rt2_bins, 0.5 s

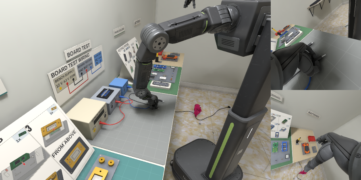R 560 -97 518, 0 0 -100, 100 0 0, 81, tips 13 -10 103, 18 89 104, 3 89 105, -11 90 102, -24 88 86. L 197 424 -4, -19 -9 -98, -45 89 0, 1, tips 15 -28 89, 16 -47 91, 5 -36 54, -8 -34 49, -18 -33 44. Base. Camera -430 883 596, 76 -39 -52, -47 -89 -1

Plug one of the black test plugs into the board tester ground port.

0 128 128 128 128 128 128 0 128 128 128 128 128 128 128 128 128 128 128 128 128 128 128 125 129 137 128 128 126 254 129 126 128 128 129 128 128 127 128 127 127 127 128 127 128 128 128 128
